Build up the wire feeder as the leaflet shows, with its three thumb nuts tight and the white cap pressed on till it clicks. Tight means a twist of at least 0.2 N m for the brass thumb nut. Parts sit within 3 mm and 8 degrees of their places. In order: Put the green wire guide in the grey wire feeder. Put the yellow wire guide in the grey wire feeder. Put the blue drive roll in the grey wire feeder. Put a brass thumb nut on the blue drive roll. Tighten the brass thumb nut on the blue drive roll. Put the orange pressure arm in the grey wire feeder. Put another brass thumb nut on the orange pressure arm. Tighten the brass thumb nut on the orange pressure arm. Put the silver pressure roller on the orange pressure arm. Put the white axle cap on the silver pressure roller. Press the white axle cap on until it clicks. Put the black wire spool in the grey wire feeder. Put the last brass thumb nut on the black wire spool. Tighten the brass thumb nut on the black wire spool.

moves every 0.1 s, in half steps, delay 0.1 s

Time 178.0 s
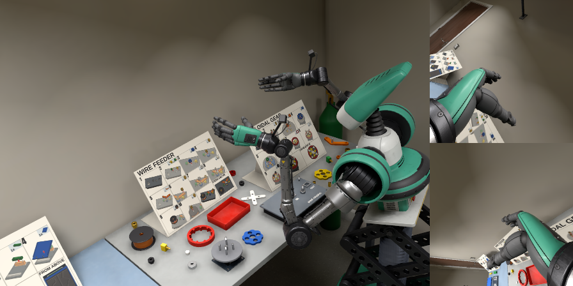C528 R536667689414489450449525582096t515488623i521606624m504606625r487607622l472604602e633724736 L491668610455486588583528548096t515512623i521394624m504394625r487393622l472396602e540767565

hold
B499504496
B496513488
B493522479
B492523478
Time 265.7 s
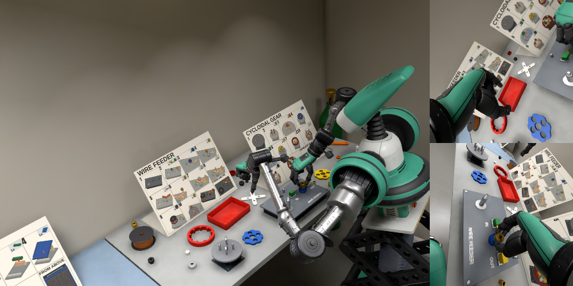C528 R560768642501600499400501508016t514531624i524561626m506563625r490543556l478542551e621712719 L503738607484599506524510403033t515486624i515421626m507456574r490459566l479461559e542743520

R499498497503622499500t504517495i498490497m500493497e395482419
R499498497503622499500t504514496i498492497m500494498e407440403
R499498497504622497500t503509498i499495499m500497499e426402388
R501498498505622498500t501502500i500499500m500499500e445410386
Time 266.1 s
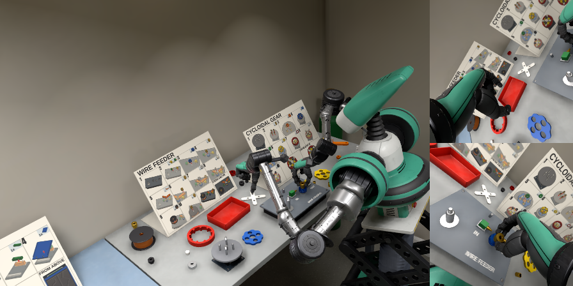C528 R560768642500600498442502581017t513530624i524562626m506563625r490543556l478542551e604701701 L503738607484599506524510403033t515486624i515421626m507456574r490459566l479461559e541743520

R501498498504594500500t500500499i500501500m500501500e465454422
R500498500503506499500t500499500i500501500m500501500
R501500503501424498500t500498499i500501499m500500499e534486539
R501496503500384500500t500497500i500502499m500501499
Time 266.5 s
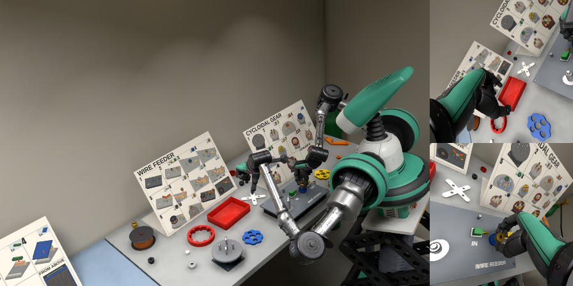C528 R560768642500600500453500588021t513529624i525563626m506565625r490543556l478542551e603694695 L503738607484599506524510403033t515486624i515421626m507456574r490459566l479461559e541744520

R504498500500378500500t500496500i500504500m500503500e575492579
R504500500501378498500t500497500m500502500
R502500501500380500500t501499500i499504500r500499502l500499503e593520583
R501500503499384502500t501500501i499502500m500501501r500498506
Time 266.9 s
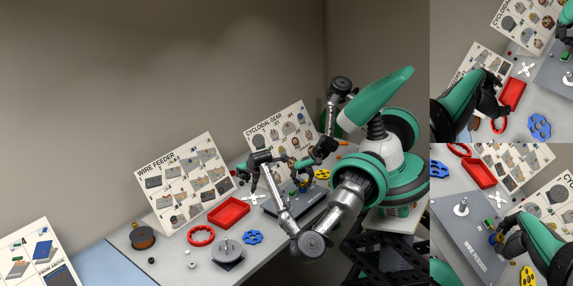C528 R560767642501600500402501520028t514525624i524568626m506567625r490543556l478541552e619695712 L503738607484599506524510403033t515486624i515421626m507456574r490459566l479461559e541744520

R501500503499390502500r500499504l501497504e577530556
R499498502499402502500m500501500r501497504l501499505
R499498502499412502500t501500500r500498504
R499502502498418499500r500499505
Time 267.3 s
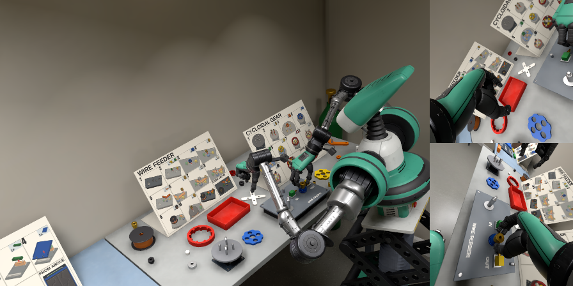C528 R561767642501600501413501450028t514526624i524569626m506568625r490540563l479539557e631700721 L503738607484599506524510403033t515486624i515421626m507456574r490459566l479461559e542743520

R496500503498420499500l500500502e501556516
R496500503498418499500e483588512
R497500501498416499500e468612502
R500500500500404500500e452602485
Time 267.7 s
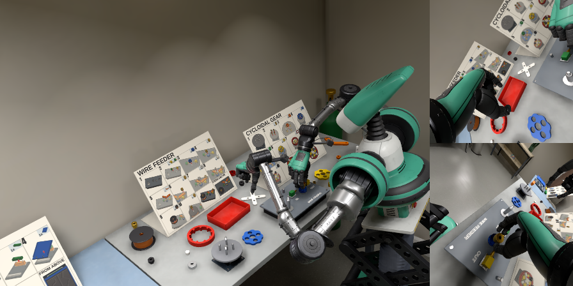C528 R560767642501600500456501410029t515525624i524569626m506569625r490540566l478539559e629717723 L503738607484599506524510403033t515486624i515421626m507456574r490459566l479461559e541743520

R500502500500388500500
R498502499500380500500
R498500499501378498500t500502500i500497500m500498500e410514438
R498500499501376498500t500505500i500494500m500496500
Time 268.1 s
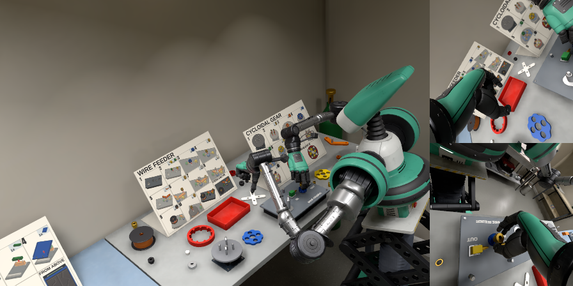C528 R560768643500600500536500407028t515526624i524568626m506568625r490540566l478539559e613727714 L503738607484599506524510403033t515486624i515421626m507456574r490459566l479461559e542743520

R498498499501382498500i500494500m500496500e419492425
R501498498501422498500t500504500m500496500
R500498500503468499500t501513496i499493498m500495498r500500499l501500499
Rt503527490i498487495m500489495r500500497l501500497
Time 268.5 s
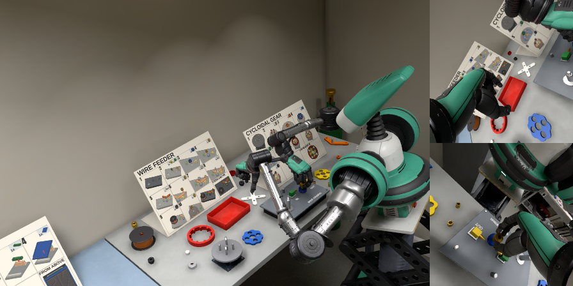C528 R560767642501600499581499441019t515529624i524563626m506563625r490540566l479539559e603726704 L503738607484599506524510403033t515486624i515421626m507456574r490459566l479461559e542743520

Rt503530487i498485494m500488494
R503500499502506501500t502524491i498488495m500491496r500500497
R503500499502544501500t501515495i498492497m500495498r500500497l501500498
R502500501502590501500t501514496i498493498m499496499l501500498e555502556
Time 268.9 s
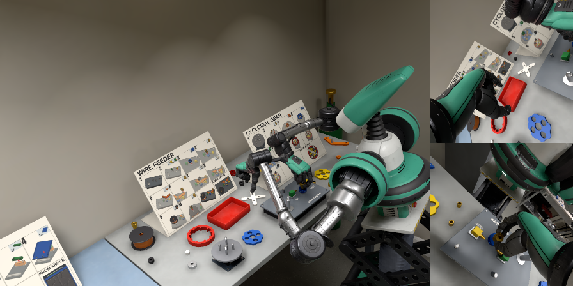C528 R560768642500600501573500432017t515531624i524563625m506562624r490540562l479539556e604727706 L503738607484599506524510403033t515486624i515421626m507456574r490459566l479461559e542743520

R502500501500616500500t501513496i499493498m499497499r500500497l500500498
R503500499500622500500t502514496m500496499r500500497l500500498e588492570
R503500499499622502500t503515495i499492498m500495498l500500498
R503500499499620502500t503518494i498491497m500494497r500501498l500501498e584468550
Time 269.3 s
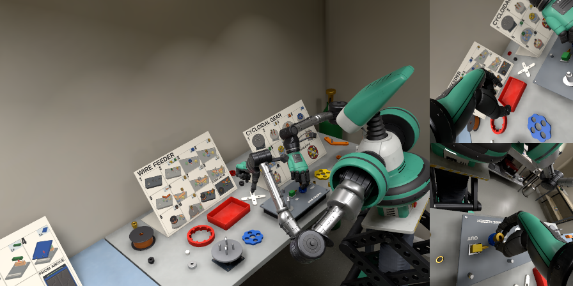C528 R560768643501600501497502400017t514531624i524563625m506563624r490539559l479540553e621725719 L503738607484599506524510403033t515486624i515421626m507456574r490459566l479461559e542744520

R503500499497612501500r500501498
R501498498499602502500t504520493i498489497m500492497l500501499
R502498496499596502500t505523492i498488496m500490497r500501499l500501499
R502500496499592502500i498487496
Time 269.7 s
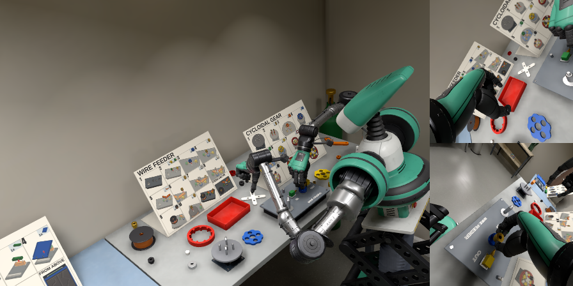C528 R560768643501600500429501430016t514531624i524562625m506563624r490541557l478541552e631717724 L503738607484599506524510403033t515486624i515421626m507456574r490459566l479461559e541744520

R502500496499590502500i498488496r499501499l500501499
R502500496502596501500t505521493i498489497m500491497r499501499
R500500496502604501500t505518494i498491497m500493497r500502499
R499500497502612501500t505514496i498492498m500494498
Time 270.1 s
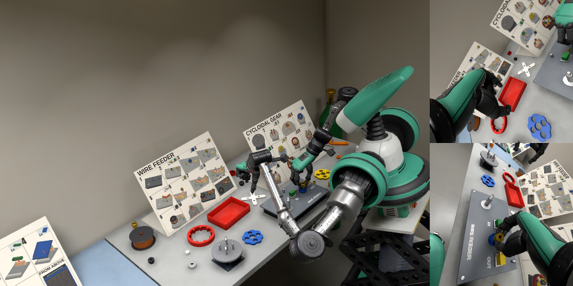C528 R560768642501600499400501491016t514531624i524562625m506563625r490542556l478542551e625712721 L503738607484599506524510403033t515486624i515421626m507456574r490459566l479461559e541744520

R499500497502618501500t505512497i499493498m500495499
R499498497503622499500t504511497i499493498e397480416
R497500496503622499500t503510497i499493498m500496498e408446401
R497500496503622499500t502506499i499496499m500498499e428412389
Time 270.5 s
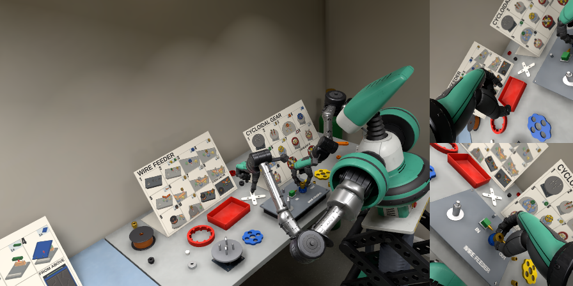C528 R560768642500600498428501570017t515531624i524563626m506563625r490543556l478542551e606707705 L503738607484599506524510403033t515486624i515421626m507456574r490459566l479461559e541743520

R499500497504622497500t500501500i499500500m500499500e454394386
R499498497503578499500t501499500i500501500m500501500e481416417
R498498499503488499500t501499500i500502500m500501500
R502500501501412498500t501498500i500502500m500501500
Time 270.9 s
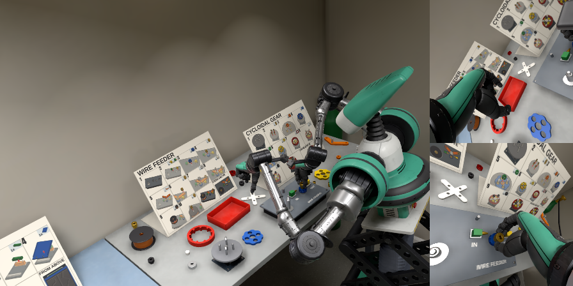C528 R560768642500600500467500594021t515529624i524564626m506566625r490543556l478542551e602691691 L503738607484599506524510403033t515486624i515421626m507456574r490459566l479461559e541744520

R504498502500382500500t500497500i500503500m500501500
R502498501499378502500t500496500i500503500m500503500
R500498500500378500500i500503500e587516594
R502500501500380500500m500501500r500498504l500498504
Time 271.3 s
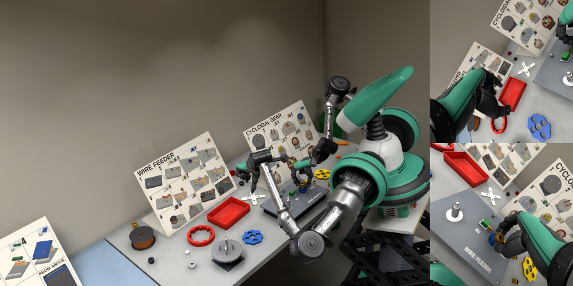C528 R560768642501600500407501536028t515526624i524568626m506568625r490543556l478542551e616692708 L503738607484599506524510403033t515486624i515421626m507456574r490459566l479461559e541744520

R502500501499386502500r500499504l500499503e586526569
R501500503499394502500r500498507l501498506
R499498502499406502500l501500503
R499500502497416501500r499500504l500500503
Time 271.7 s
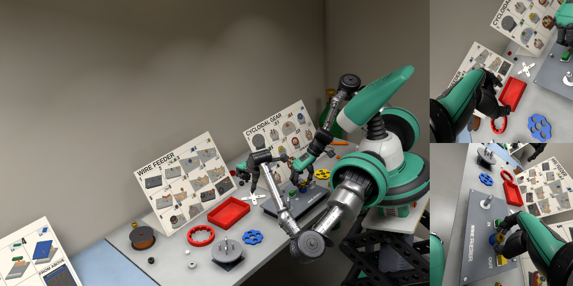C528 R561768642501600501408501461029t515525624i524569626m506568625r490540563l479540556e630698720 L503738607484599506524510403033t515486624i515421626m507456574r490459566l479461559e542744520

R496500503498420499500r500500502l500500502
R496498503498422499500r500500502e498560517
R497498501498420499500m500501500e482592514
R499500502500416500500r500500501l500500501e471616506
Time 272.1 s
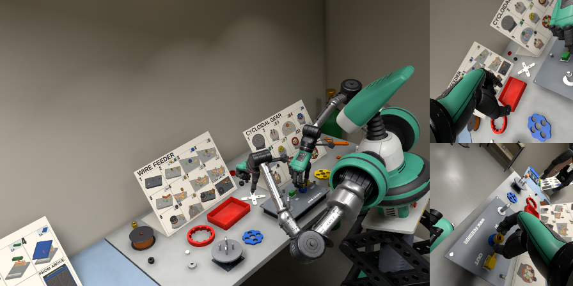C528 R560768642501600500444501417029t515525624i524569626m506568625r490540565l478540558e630710723 L503738607484599506524510403033t515486624i515421626m507456574r490459566l479461559e541744520

R499502502500402500500e451602487
R499502502500388500500
R498500499499378497500l501499501
R498498499501376498500t500502500i500496499m500497500e409512435
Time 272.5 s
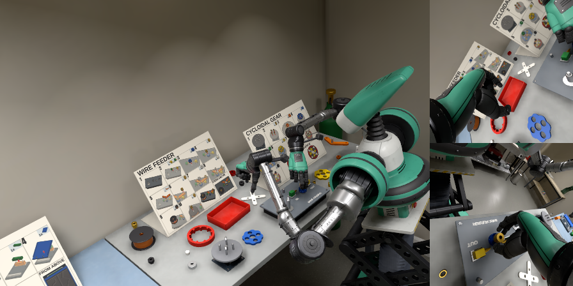C528 R560768643500600500517500402029t515525624i524569626m506569625r490540566l478539559e617726717 L503738607484599506524510403033t515486624i515421626m507456574r490459566l479461559e541744520

R499500497501378498500t500505500i500493499m500495500
R499498497502386501500i500494500m500495500e423492426
R500500500503426499500t500504500m500496500
R500498500503470499500t501513496i499495498m500495497r500500499l500500499
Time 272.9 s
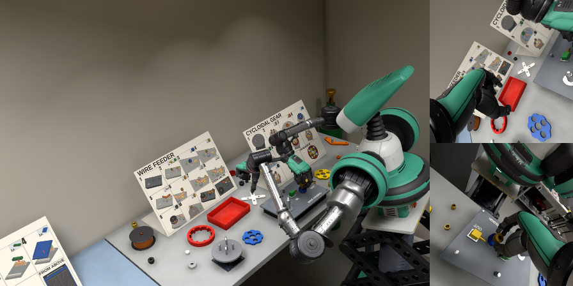C528 R560768642500600499580499440020t515528625i524564626m506564625r490540566l479539560e603726704 L503738607484599506524510403033t515486624i515421626m507456574r490459566l479461559e542743520

Rt503526490i498488495m499489495r500500497l500500497
Rt502522492i498491496m500492496l501500497
R502498501502508501500t502523491i498489496m500491496r500500497
R503498499502548501500t502524491i498488496m500490496r500500497l501501497
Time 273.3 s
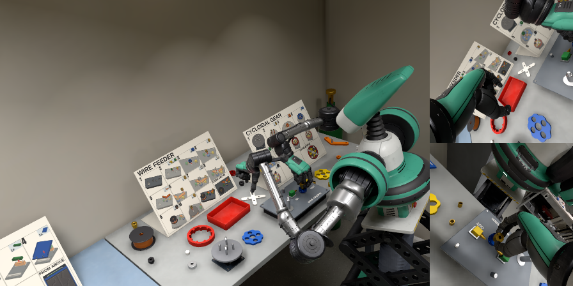C528 R560768642500600500580500440017t515531624i524563625m506562624r490540563l479539557e603726704 L503738607484599506524510403033t515486624i515421626m507456574r490459566l479461559e542744520

R502500501502592501500e558500560
R502500501500616500500t503525490r500500497l500500498
R502500501500620500500t503524491i498489496m499491496r500500497l500500498e587490567
R503500499499620502500t503522492i498490497l500500498
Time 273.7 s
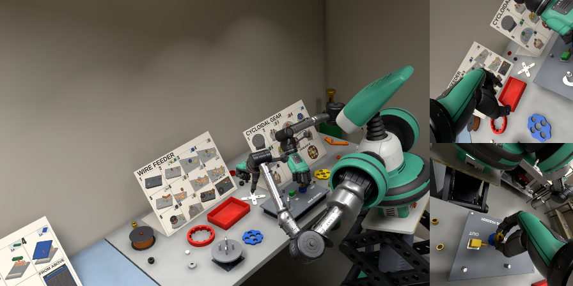C528 R560768643501600501518501402016t514531624i524563625m506562624r491540559l479539554e617725717 L503738607484599506524510403033t515486624i515421626m507456574r490459566l479461559e541744520

R503498499499618502500t503520493m500492497r500501498l500501498e583464548
R501498498497610501500t503519493i499491497
R501498498499600502500m500493497r499501499l500501499
R502498496499594502500t502511497i499495499m500496499
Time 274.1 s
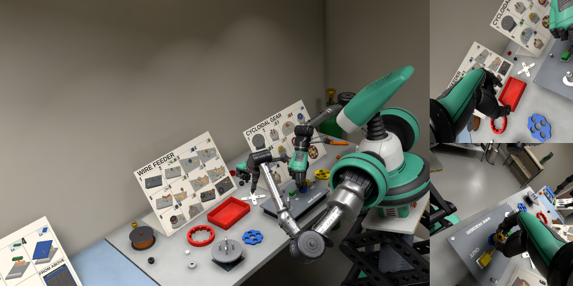C528 R560768643501600500443501418016t514531624i524562625m506562624r490541557l479541552e630717724 L503738607484599506524510403033t515486624i515421626m507456574r490459566l479461559e541744520

R502500496499592502500t500501500i499500500m500499500r500499500l500499500e508484502
R502498496500586500500t500499500i499501500m500501500l500499501e487532498
R501498498502530501500t501499500i500502500m500501500e489556499
R500500500502458501500t501499500i500502500m500501500
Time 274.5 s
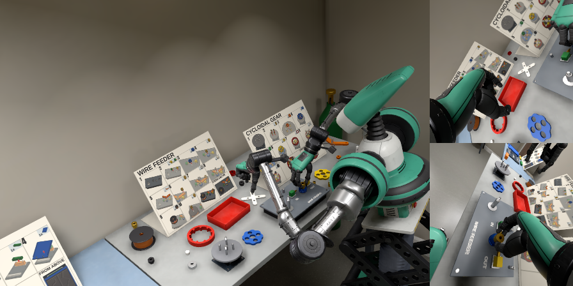C528 R560768642501600499411500455021t513529624i523564625m506565625r490540558l478540552e630721724 L503738607484599506524510403033t515486624i515421626m507456574r490459566l479461559e541744520

R499502502502414501500t501498500i500503500m500502499
R499500502500402500500
R497500501500398500500i500501500
R497500501500390500500t500498500m500501500r500500502l501500502
